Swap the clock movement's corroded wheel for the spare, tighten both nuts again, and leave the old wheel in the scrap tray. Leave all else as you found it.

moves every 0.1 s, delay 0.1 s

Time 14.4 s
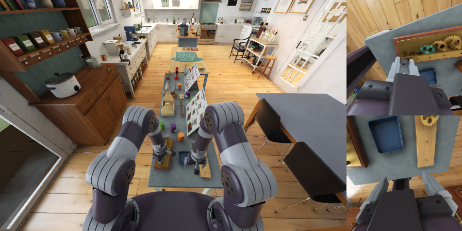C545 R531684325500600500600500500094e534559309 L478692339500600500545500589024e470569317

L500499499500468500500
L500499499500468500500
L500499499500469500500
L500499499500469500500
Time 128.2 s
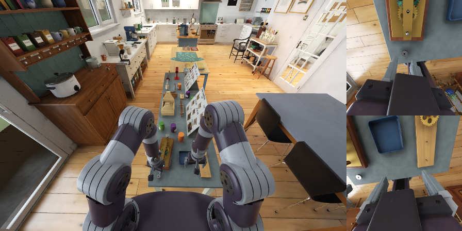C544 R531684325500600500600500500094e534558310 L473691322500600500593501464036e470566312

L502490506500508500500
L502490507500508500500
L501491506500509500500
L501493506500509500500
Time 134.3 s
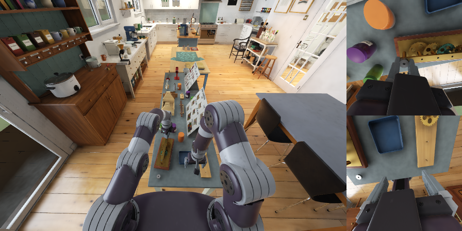C545 R531684325500600500600500500094e534558309 L486691388500600500462500407025e471593334

L500499499500445500500
L500499499500444500500
L500499499500444500500
L500499499500444500500
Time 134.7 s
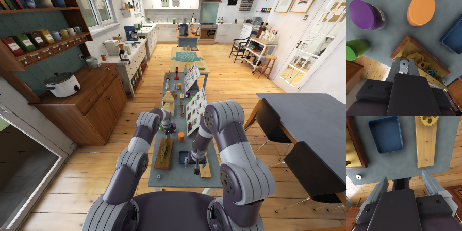C545 R531684325500600500600500500094e534558309 L486691388500600500541500409025e471593334

L500499499500444500500
L500499499500444500500
L500499499500444500500
L500499499500444500500
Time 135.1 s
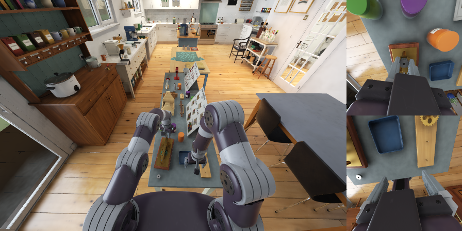C545 R531684325500600500600500500094e534558309 L486691388500600499595500468025e471593334

L500499499500444500500
L500499499500444500500
L500499499500444500500
L501499499500444500500
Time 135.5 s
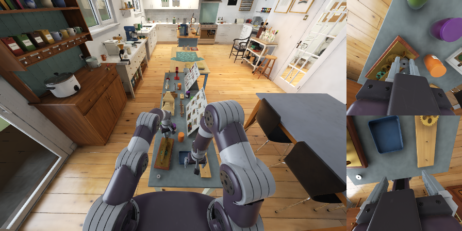C545 R531684325500600500600500500094e534558309 L486691388500600499588500548025e471593334

L501499499500444500500
L501499499500444500500
L500499499500443500500
L500499499500444500500
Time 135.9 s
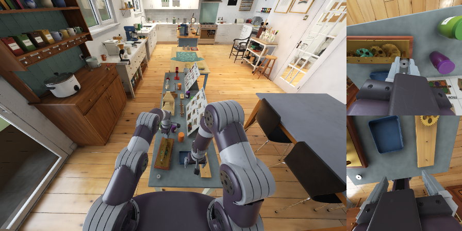C545 R531684325500600500600500500094e534558309 L486691388500600500524500597025e471593334

L500499499500444500500
L500499499500446500500
L500499499500454500500
L500499499500464500500
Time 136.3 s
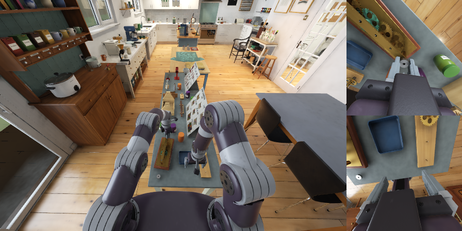C545 R531684325500600500600500500094e534558310 L486691388501600500448500585025e471592334

L500499499500479500500
hold
hold
hold
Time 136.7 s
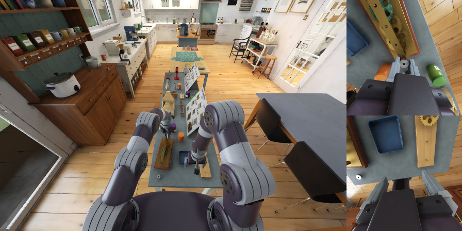C545 R531684325500600500600500500094e534558309 L486691388501600500428500569025e471592334

hold
L500499499500500500515
L500499499500500500510
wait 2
L500499499500507500500
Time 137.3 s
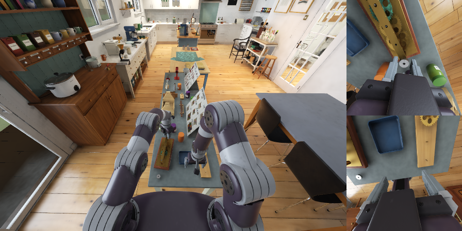C545 R531684325500600500600500500094e534558309 L486691388501600500428500569035e471592334

L500499499500520500500
L500499499500535500500
L500499499500548500500
L500499499500554500500
